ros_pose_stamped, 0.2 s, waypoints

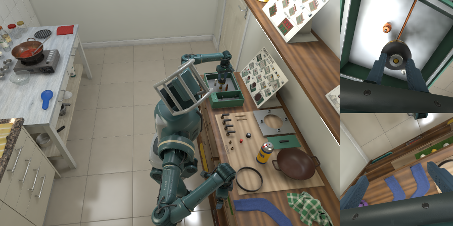R 271 -366 297, 0 0 -100, 0 100 0, 110. L 288 667 121, 0 0 -100, -90 -44 0, 37. Base. Camera 139 -852 1390, -12 65 -75, 99 16 -1
right_pose: {position: {x: 0.2708, y: -0.3655, z: 0.2968}, orientation: {x: 0.000, y: -1.000, z: 0.000, w: 0.000}}
right_gripper: {position: 0.1100}
left_pose: {position: {x: 0.2879, y: 0.6666, z: 0.1209}, orientation: {x: 0.849, y: -0.529, z: -0.002, w: 0.001}}
left_gripper: {position: 0.0367}
base: {forward: 0.0000, left: 0.0000, turn_left: 0.000}

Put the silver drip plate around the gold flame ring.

right_pose: {position: {x: 0.2707, y: -0.3657, z: 0.2969}, orientation: {x: 0.000, y: -1.000, z: 0.000, w: 0.000}}
left_pose: {position: {x: 0.2977, y: 0.6559, z: 0.1459}, orientation: {x: 0.842, y: -0.540, z: -0.005, w: -0.003}}
left_gripper: {position: 0.0411}
base: {forward: 0.0000, left: 0.0002, turn_left: 0.000}
